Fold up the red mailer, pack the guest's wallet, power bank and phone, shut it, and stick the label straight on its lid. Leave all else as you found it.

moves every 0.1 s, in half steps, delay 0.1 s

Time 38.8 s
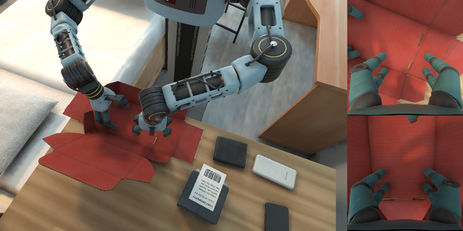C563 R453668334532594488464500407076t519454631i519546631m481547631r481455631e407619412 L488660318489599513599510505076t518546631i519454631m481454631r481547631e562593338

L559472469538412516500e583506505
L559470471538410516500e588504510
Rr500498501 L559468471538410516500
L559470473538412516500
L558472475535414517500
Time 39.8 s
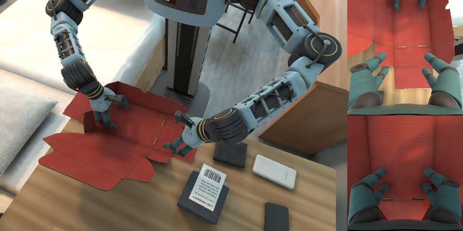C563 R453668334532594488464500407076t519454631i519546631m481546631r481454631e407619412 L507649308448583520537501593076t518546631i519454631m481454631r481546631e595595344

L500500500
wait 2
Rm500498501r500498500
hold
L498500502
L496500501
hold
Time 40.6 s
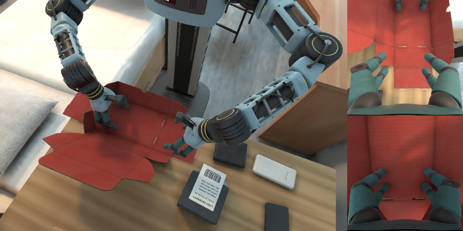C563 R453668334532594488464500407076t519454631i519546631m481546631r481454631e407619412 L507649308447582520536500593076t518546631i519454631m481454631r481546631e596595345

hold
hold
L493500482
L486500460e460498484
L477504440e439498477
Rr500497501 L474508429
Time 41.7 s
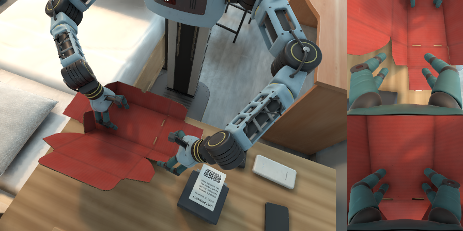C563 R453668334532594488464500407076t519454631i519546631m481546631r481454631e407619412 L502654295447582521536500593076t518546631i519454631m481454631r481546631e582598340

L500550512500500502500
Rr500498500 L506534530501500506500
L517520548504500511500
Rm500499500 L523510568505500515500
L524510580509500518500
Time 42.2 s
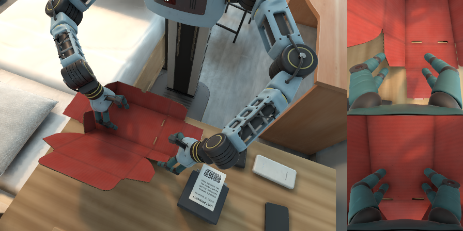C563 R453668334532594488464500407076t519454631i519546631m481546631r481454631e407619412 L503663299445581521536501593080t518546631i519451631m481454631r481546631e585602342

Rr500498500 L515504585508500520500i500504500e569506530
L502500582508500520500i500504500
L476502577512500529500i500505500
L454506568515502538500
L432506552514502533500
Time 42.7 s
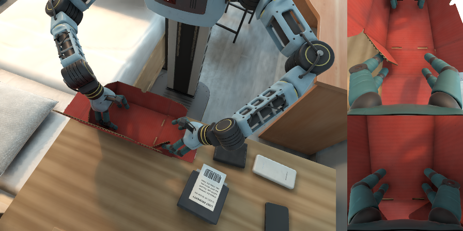C563 R453668334532594488464500407076t519454631i519546631m481546631r481454631e407619412 L504664314434571524535501594078t518546631i519452631m481454631r481546631e598604347

L421504537510502522500i500504500
L421500525
L435498517i500503501
Rr500498500 L472498507i500501501
L513500495
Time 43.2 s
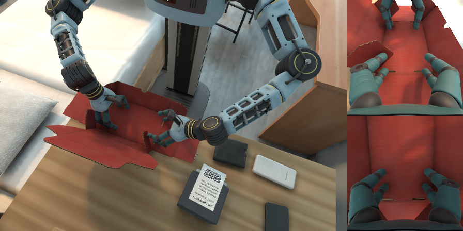C563 R453668334532594488464500407076t519454631i519546631m481546631r481454631e407619412 L490664322424558529536500593074t518546631i519457631m481454631r481546631e593611347

L551502480i500499500e527492509
L575502470i500498500e536490513
L587500465i500497500e536490513
L590498461e536490515
L591498461500500500500
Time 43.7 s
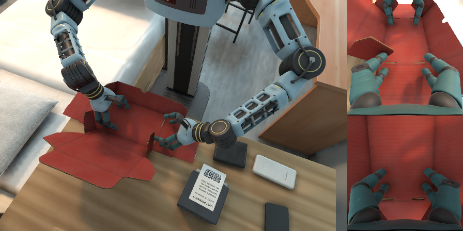C563 R453668334532594488464500407076t519454631i519546631m481546631r481454631e407619412 L499664318424558529536500593074t518546631i519456631m481454631r481546631e597609349

R501510504 L591498463
L577500473
L562502488
L548504516
L538504542
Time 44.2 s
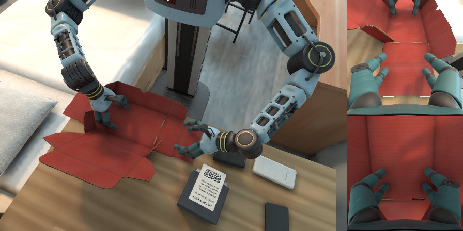C563 R453668334532594488464500407076t519454631i519546631m481546631r481454631e407619412 L516664312424558529536501593076t518546631i519455632m481454631r481546631e604608352

L536502566
L534500582
Rm500498501 L528498583
L515498575
L490498561
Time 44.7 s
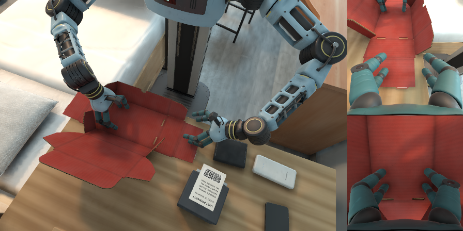C563 R453668334532594488464500407076t519454631i519546631m481546631r481454631e407619412 L523665324424558528535501594076t518546631i519455632m481454631r481546631e615605360

L462498547e498496498
L447496532
L443496517
L453498492
Rr500497501 L462500468
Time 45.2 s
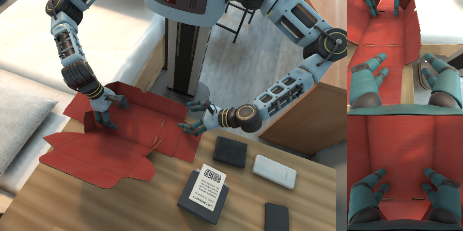C563 R453668334532594488464500407076t519454631i519546631m481546631r481454631e407619412 L518664333424558529536500593076t518546631i519455632m481454631r481546631e615604360

L467498442
L465496430t500499500
L461494431
Rr500497500 L455496440
L443498460
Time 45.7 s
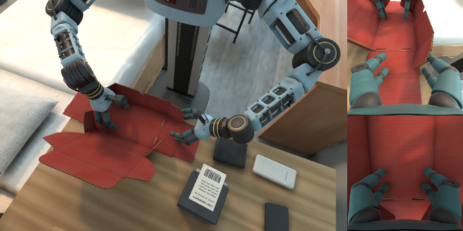C563 R453668334532594488464500407076t519454631i519546631m481546631r481454631e407619412 L510664322424558530536500593077t518547631i519455632m481454631r481546631e607608354

L429500479t500498501e445508470
L415500505t500497501e448504473
L411500525
Rm500498500 L419500537
L436498536i500499499
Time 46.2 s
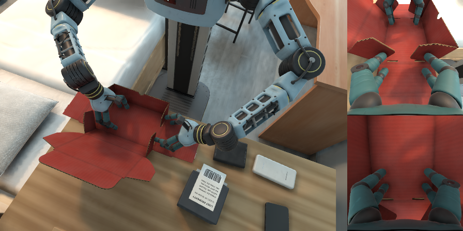C563 R453668334532594488464500407076t519454631i519546631m481546631r481454631e407619412 L496664319424558530536500593075t518546632i519454632m481454631r481546631e596610348

L480490520
L523476507497498495500t501500499
L549444512492500480500
Rr500498500 L547414530486502460500t500501499
L519410555482504445500t500502500e509404486
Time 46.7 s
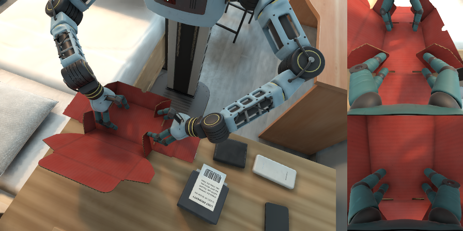C563 R453668334532594488464500407076t519454631i519546631m481546631r481454631e407619412 L493661323426561528536501593074t519544631i519454631m481454631r481546631e596608347

L491422576481504435500e467406471
L466444597482506427500e419410457
L453460611481506421500e373412454
L452474605483506425500
L459482590484506436500
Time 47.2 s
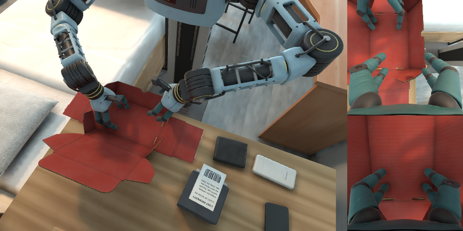C563 R453668334532594488464500407076t519454631i519546631m481546631r481454631e407619412 L492647338460589522538495592076t519546631i519454631m481454631r481546631e589590342

L474490558488504457500
L487494532
hold
Rm500498501
hold
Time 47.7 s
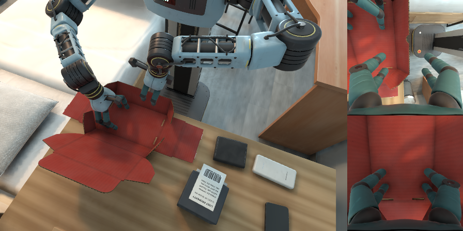C563 R453668334532594488464500407076t519454631i519546631m481546631r481454631e407620411 L488646349488598515538491592076t519546631i519454631m481454631r481546631e571581339

hold
L499512506500500498500t500488500i500513500m500512500r500488500
L500524510498500498500
L500544510t500489500m500511500r500489500
L501562506t500494499i500510499m500510499r500491499
L501578504t500498500i500502500m500503500r500497500
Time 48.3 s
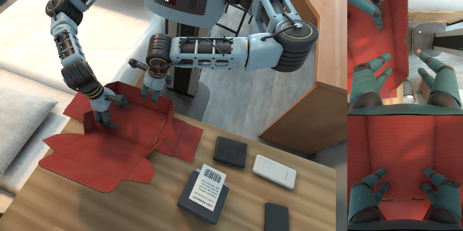C563 R453668334532594488464500407076t519454631i519546631m481546631r481454631e407620412 L488649351489598515538490592054t519535631i519464631m481464631r481536631e570583339

L502586502t500492499i500512499m500512498r500488498
Rm500497501 L502582498t500500501i500499500m500499500r500501500e488532498
L499568494i500498500
L495546485i500495501m500495501
L492528478t500502500
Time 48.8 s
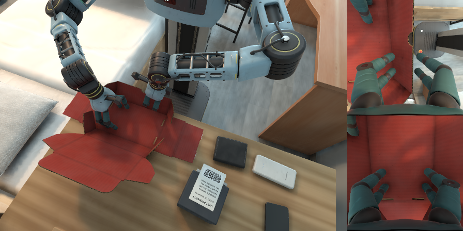C563 R453668334532594487464500407076t519454631i519546631m481546631r481454631e407619412 L488664350489598515538490592045t519531631i519470630m481470630r481530631e568589338

L488510471505500505500
L486502471514500513500
Rm500497500 L486496469523500529500
L488492469530502545500
L488494467532500553500
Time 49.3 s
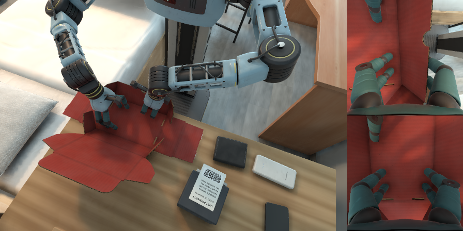C563 R453668334532594487464500407076t519454631i519546631m481546631r481454631e407619412 L485667345483596521539487591050t519533631i519467631m481467631r481533631e569594338

L490498469530500555500
L493504474523500548500m500499500
Rr500498501 L497510483515500536500
L500512490510500522500r500497501
L499512496
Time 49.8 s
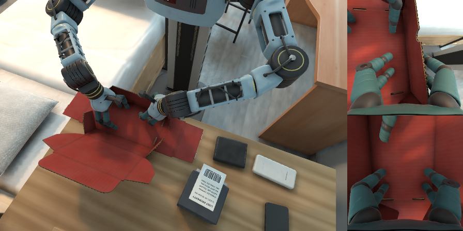C563 R453668334532594488464500407076t519454631i519546631m481547631r481454631e407619412 L482666341455581538545484588050t519533631i519467631m481469631r481535631e579604341

Lm500496501
Rr500498500 L500510502502500502500m500494501r500497500
Lm500493502
Rr500497500 Lm500492502
hold
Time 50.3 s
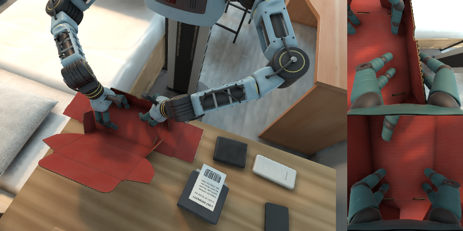C563 R453668334532594488464500407076t519454631i519546631m481547631r481455631e407619411 L482666340451578538545485588050t519533631i519467631m481471630r481533631e581605341

R502504502t500506500i500495500m500494500r500504500 Lm500491502
R502492502 Lm500490502
R498466502m500495500r500505500 Lm500489502r500499500
R490430498498500498500t500501500i500499500m500498500r500501500 Lm500488502
R481400494497496495500t500505500i500493500m500494500r500506500 Lm500487502
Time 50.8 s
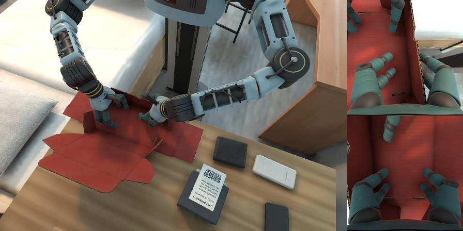C563 R453665334532594488464500407066t519460631i519542631m481542631r481458631e407619412 L482666340451578538545485588050t519533631i519467631m481471631r481532631e581605341

R469382492497490495500t500500501i500498500m500498500r500502500
R463396490496472501500 Lm500486501
R463430492494446509500t500498500 Lm500485501
R464464495493426517500 Lm500484501r500500499
R466486497492412521500
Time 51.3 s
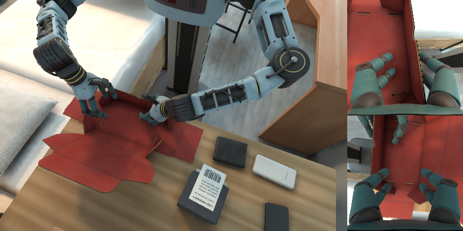C563 R447646333533594491482497402063t519460631i519539631m481540631r481460631e405611409 L482666340451578538545485588050t519533631i519467631m481471631r481532631e581605341

R465496499491408523500 Lm500483501
R465500501489406524500e508474479 Lm500482501r500500501
R465500501489406524500e506472483 Lm500481501r500500501
R465498499489406524500e505474485
R465498499491406525500e502474490 Lm500480501
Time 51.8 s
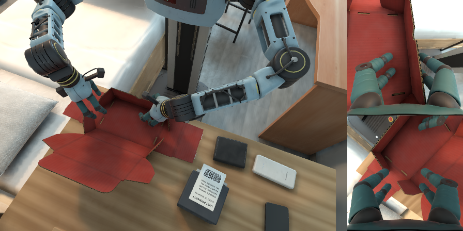C563 R439645333520598501546492411063t519460631i519540631m481540631r481460631e407606405 L483666340450578538545485588050t519533631i519467631m481470631r481533631e581605341

R465500499491406525500 Lm500479501
R467500500491412523500 Lm500479500
R471502500492422521500 Lm500478500
R480502500493440515500 Lm500478500
R488502500496464509500 L498512500m500478500
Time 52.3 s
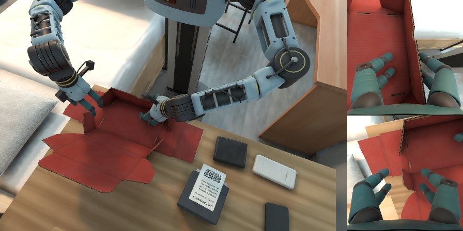C563 R433645333503600502589498454063t519460631i519540631m481540631r481460631e407602404 L483666340450578538545485588050t519533631i519467631m481469631r481533631e581605341

hold
Lm500478500
hold
hold
Lm500477500
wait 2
R498500498
Lm500476500
hold
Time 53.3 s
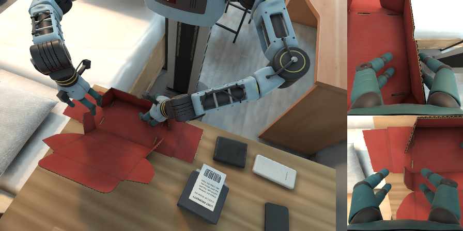C563 R431645333500600501594500465063t519460631i519540631m481540631r481460631e406602404 L482666340450578538545485588050t519533631i519467631m481468631r481533631e581605341

hold
R500516500
R500532498
R502544498 Lr500499500
R504550499 Lr500499499
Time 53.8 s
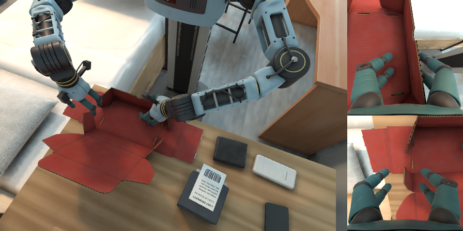C563 R431647333500600501593500465063t519460631i519540631m481540631r481460631e406602404 L482666340450578538545486588050t519533631i519467631m481467631r481533631e581605341

R504552501
R504550501
R502536502
R500520500 Lm500476499
hold
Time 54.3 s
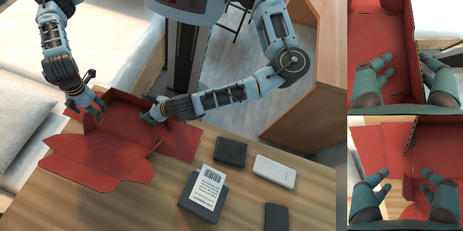C563 R432657333500600501594500465063t519460631i519540631m481540631r481460631e407606404 L482666340450578538545486588050t519533631i519467631m481467631r481532630e581605341

Lr500500501
Lr500501501
hold
Rt500485500i500511500m500489500r500512500 Lm500479500
Rt500490502i500506501m500490501r500510501
Rt500491502i500505501m500486499r500514499
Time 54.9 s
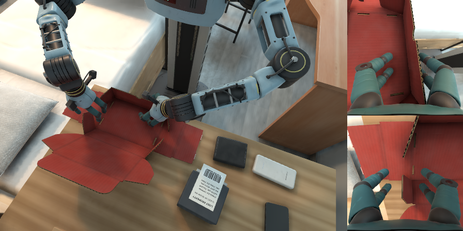C563 R432658333500600501593500465067t519457631i519541631m481538631r481462631e407607405 L482666340450578538545486588050t519533631i519467631m481465631r481534631e581605341

Rt500493501i500504501m500486498r500514498 Lm500480500r500499500
Rt500490499m500486497r500514497
Rt500489499i500505501m500487497r500514497
Rt500490498i500505500m500487496r500513496 Lm500481500
Ri500505500m500487495r500513495
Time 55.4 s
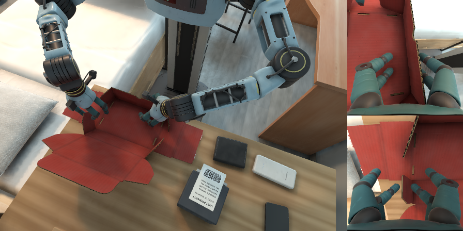C563 R432658333500600501593500465093t519440632i519549633m481519629r481482629e407607405 L482665340450578538545486588050t519533631i519467631m481465631r481534631e581605341

Ri500505500m500487495r500513495 Lr500499500
Ri500505500m500488494r500512494
Ri500505500m500488494r500512494 Lm500482500r500498500
Ri500505499
Ri500505500r500512494
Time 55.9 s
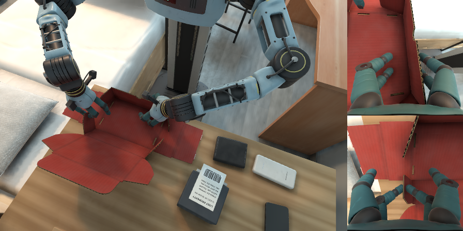C563 R432658333500600501594500465106t519434631i519557633m481508625r481493626e407607405 L482665340450578538545486588050t519533631i519467631m481465631r481533631e581605341

Ri500505499 Lm500483501
R500500500i500504499
R505502503i500505499
R513504509
R522504515 Lm500483500
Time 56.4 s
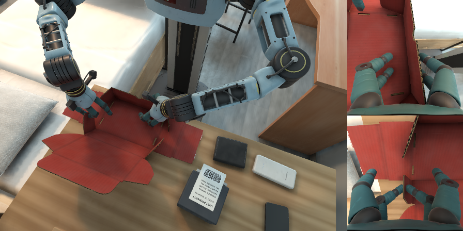C563 R432658333500600501594500465112t519434631i519563632m481508625r481493626e407607405 L482665340450578538545486588050t519533631i519467631m481466632r481533631e581605341

R527504518
R531508519 Lm500484500r500500499
R531512520
R528518522
R522522523
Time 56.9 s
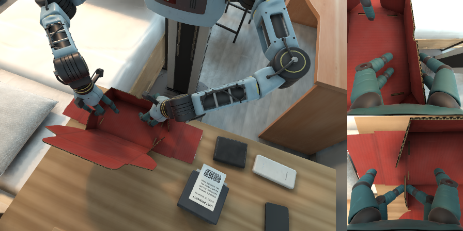C563 R438659336500600501594500465112t519434631i519566631m481508625r481494626e407608406 L482665340450578538545486588050t519533631i519467631m481466631r481533631e581605341

R516524522 Lm500484500r500500501
R509522518
hold
R503508507
hold
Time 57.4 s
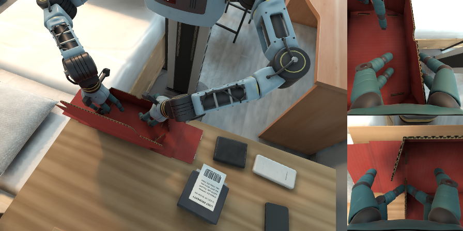C563 R441663340500600501593500464112t519434631i519566631m481508625r481494626e406610408 L482666340450578538545486588050t519533631i519467631m481466631r481533631e581605341

Lm500485500
hold
hold
Rt500508501i500500499m500488493r500512493 Lm500485501r500499500
Rt500520504i500490503
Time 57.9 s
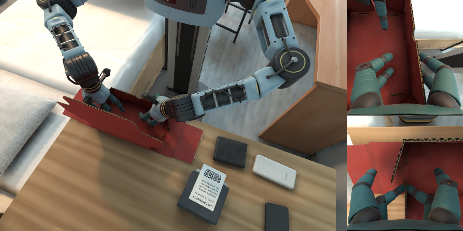C563 R441663340500600501593500464112t519434631i519566631m481508625r481494626e406611408 L482666340450578538545486588050t519533631i519467631m481466631r481533631e581605341

Rt500526504i500485504
Rt500526502i500485504 Lm500486501
Rt500526499i500485503
Rt500526496i500485502
Rt500524495i500485501
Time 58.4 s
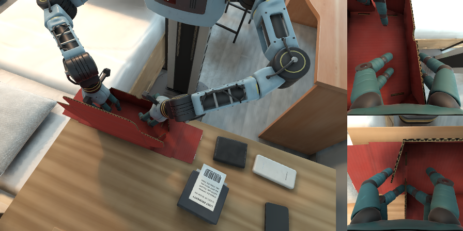C563 R441663340500600501593500464062t519471634i519549635m481508625r481494626e406611408 L482666340450578538545486588050t519533631i519467631m481466631r481533631e581605341

Rt500520495i500485501 Lr500498500
Rt500517496i500485500
Rt500516495i500485499
Rt500516494i500485499 Lm500487501
hold
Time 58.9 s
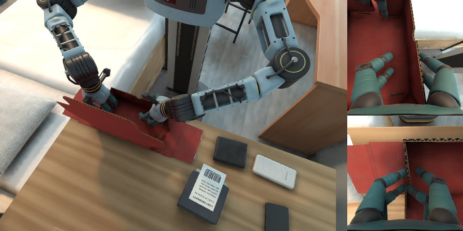C563 R441663340500600501593500464011t519500627i519528636m481508625r481494626e406611408 L482666340450578538545486588050t519533631i519467631m481466631r481533631e581605341

Lr500499499
hold
Rt500495500i500491497m500489494
Rt500492500i500486497
Rt500491499i500487497m500488493 Lr500501500
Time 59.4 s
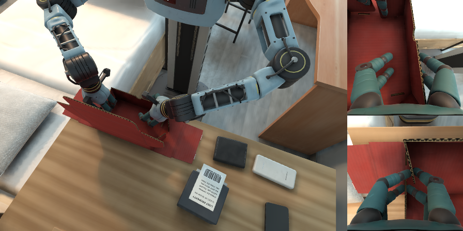C563 R441663340500600501593500465001t519504625i519521635m481508625r481494626e406611408 L482666340450578538545486588050t519533631i519467631m481466631r481532630e581605341

Ri500493498
Rt500501499i500498499 Lr500501501
Rt500509499 Lm500488502r500500501
Rt500510500i499498500
hold
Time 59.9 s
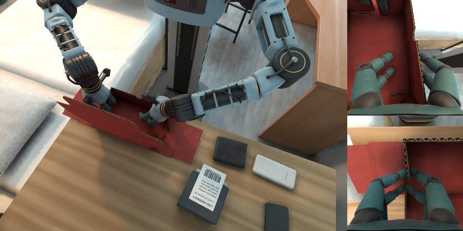C563 R441663340500600501593500464000t518500625i519516634m481508625r481494626e406611408 L482666340450578538545486588050t519533631i519467631m481467631r481534631e581605341

Ri500494499
Rt500503499i500492498 Lm500487501
Ri500491498
hold
Rt500503498
hold
Rt500500499i500501499m500494501r500506500 Lm500487500r500499500
Rt500510491i500490496m500488493r500512493
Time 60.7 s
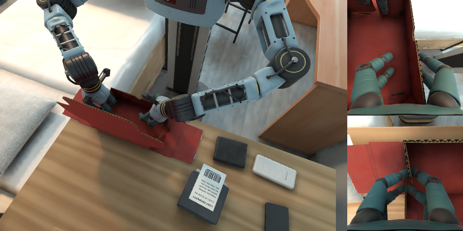C563 R441663340500600501593500465000t518502627i519517635m481508625r481494626e406611408 L482665340450578538545486588050t519533631i519467631m481467632r481533631e581605341

Rt500510492
Rt500509493m500488492
Rt500507495i500488497
hold
hold
hold
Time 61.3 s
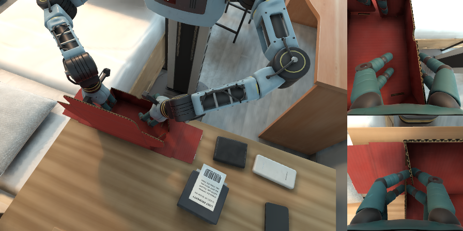C563 R441664340500600501594500465000t518504624i519518635m481507625r481494626e406611408 L482666340450578538545486588050t519533631i519467631m481466631r481533631e581605341

hold
Lm500488501
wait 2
R502512502491500504500 L501506504
R502522502482500507500 L501498506
R501524504482500507500 L504476509m500489501e503482496
L504450511e509470496
L504420511m500501500r500501500e517464497
